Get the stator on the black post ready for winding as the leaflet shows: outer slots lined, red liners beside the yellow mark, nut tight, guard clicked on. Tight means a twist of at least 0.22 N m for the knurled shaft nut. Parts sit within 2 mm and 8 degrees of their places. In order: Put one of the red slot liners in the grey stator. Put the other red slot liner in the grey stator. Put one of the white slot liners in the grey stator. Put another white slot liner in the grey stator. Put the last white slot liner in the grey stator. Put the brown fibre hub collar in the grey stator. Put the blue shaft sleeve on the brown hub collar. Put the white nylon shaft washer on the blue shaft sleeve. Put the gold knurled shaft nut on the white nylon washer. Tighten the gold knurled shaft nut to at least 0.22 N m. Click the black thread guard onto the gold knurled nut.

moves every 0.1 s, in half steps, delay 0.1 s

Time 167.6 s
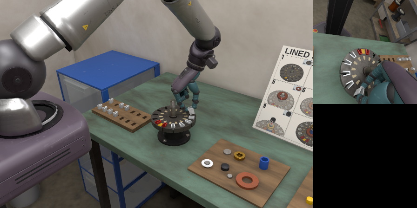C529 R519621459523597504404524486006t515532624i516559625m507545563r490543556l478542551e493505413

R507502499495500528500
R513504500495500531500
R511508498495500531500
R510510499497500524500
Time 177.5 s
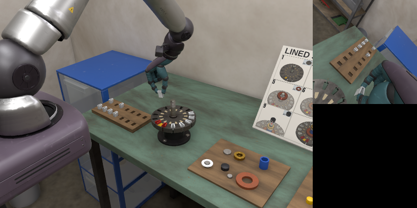C529 R496614479514599494413515547005t515532624i516560625m507545563r490543555l478542550e475495426

R551498461498420494500
R551500461499420493500
R551504461500420494500e512524511
R553508463500422494500
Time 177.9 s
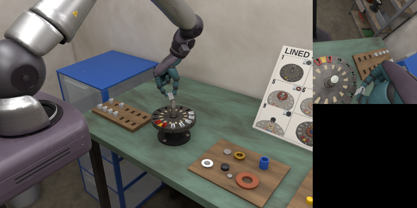C529 R505613473519598500402519505005t515532624i516560625m507545563r490543555l478542550e479499426

R553512463500424494500
R551514467502430493500
R543518471500442494500e522520495
R533520477502458496500e523518490
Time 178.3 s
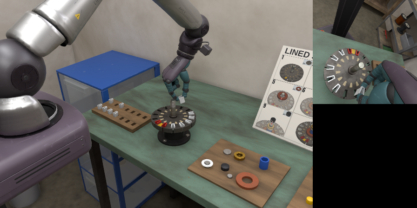C529 R514615468520598510410522464005t515532624i516560625m507545563r490543555l478542550e480502427

R520518483500474497500e524516488
R512512490e519512489
hold
R502502496t503515495
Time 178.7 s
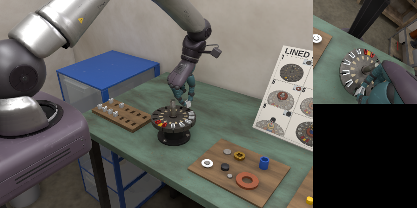C529 R518618465519597514419524447005t515532624i516560625m507545563r490543555l478542550e484505426

hold
hold
R499504498
R498508501e512510495
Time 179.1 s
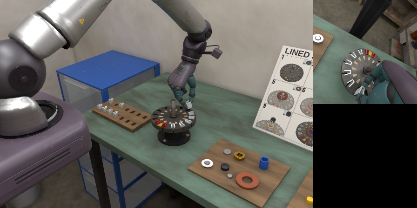C529 R518619465520597514419524447005t517533624i516560625m507545563r490543555l478542550e485505425

R497510500e516510491
R496510498e516508489
R493506492
R491504492501498502500
